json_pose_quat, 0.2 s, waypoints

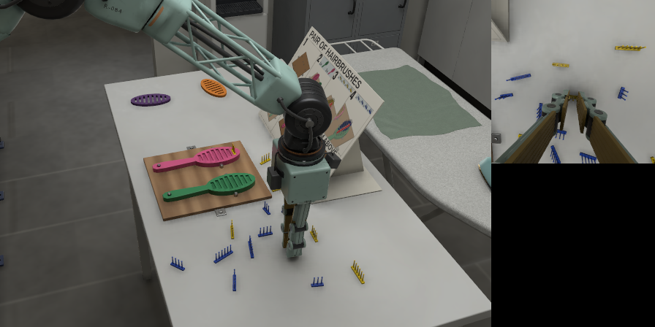R 960 -248 911, -1 0 -100, -8 -100 0, 17. Base. Camera 577 -1039 1779, 26 76 -60, 95 -32 1
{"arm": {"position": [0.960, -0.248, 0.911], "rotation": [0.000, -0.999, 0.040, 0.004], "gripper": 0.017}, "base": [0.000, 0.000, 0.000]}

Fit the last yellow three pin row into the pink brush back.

{"arm": {"position": [0.960, -0.248, 0.915], "rotation": [0.000, -0.999, 0.040, 0.003], "gripper": 0.000}}
